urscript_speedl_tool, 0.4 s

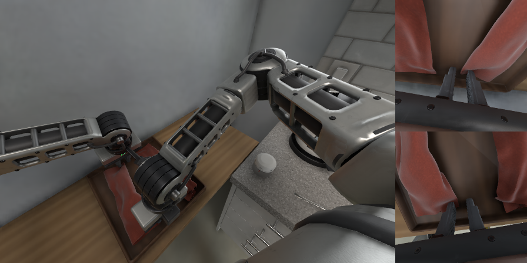R -93 429 121, -14 99 3, 70 8 71, 21. L -257 428 284, -31 94 18, -70 -9 -71, 20. Base. Head -22 45. Camera 449, 0 71 71, 100 0 0

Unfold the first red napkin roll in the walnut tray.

speedl(in_tool([0.001, -0.007, 0.002, 0.02, 0.00, 0.00]), a=5) # right
rq_move(226) # right
speedl(in_tool([-0.001, 0.009, 0.001, 0.01, 0.00, 0.00]), a=5) # left
rq_move(226) # left
set_base([0.000, 0.000, 0.000])
set_head([0.00, 0.00])
